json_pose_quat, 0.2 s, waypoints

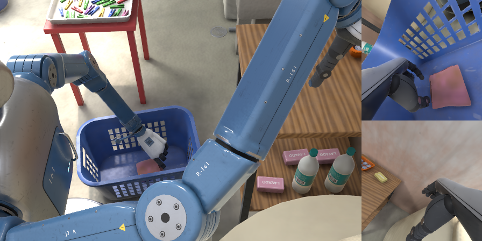R 862 24 1228, 0 0 -100, 100 0 0, 136, tips 21 -16 175, 30 148 177, 6 149 178, -18 150 173, -40 147 146. L 331 583 69, 21 15 -97, -66 75 -2, 35, tips 19 -31 177, 30 -113 178, 9 -62 96, -14 -59 85, -30 -57 77. Camera 538 -541 1830, -4 61 -79, 100 1 -5
{"right": {"position": [0.862, 0.024, 1.228], "rotation": [0.000, -0.707, -0.707, 0.001], "gripper": 0.136, "thumb": [0.021, -0.016, 0.175], "index": [0.030, 0.148, 0.177], "middle": [0.006, 0.149, 0.178], "ring": [-0.018, 0.150, 0.173], "little": [-0.040, 0.147, 0.146]}, "left": {"position": [0.331, 0.583, 0.069], "rotation": [0.125, -0.353, 0.927, 0.035], "gripper": 0.035, "thumb": [0.019, -0.031, 0.177], "index": [0.030, -0.113, 0.178], "middle": [0.009, -0.062, 0.096], "ring": [-0.014, -0.059, 0.085], "little": [-0.030, -0.057, 0.077]}}

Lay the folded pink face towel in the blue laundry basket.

{"left": {"position": [0.332, 0.589, 0.074], "rotation": [0.124, -0.353, 0.927, 0.033], "middle": [0.009, -0.062, 0.095], "little": [-0.030, -0.058, 0.077]}}
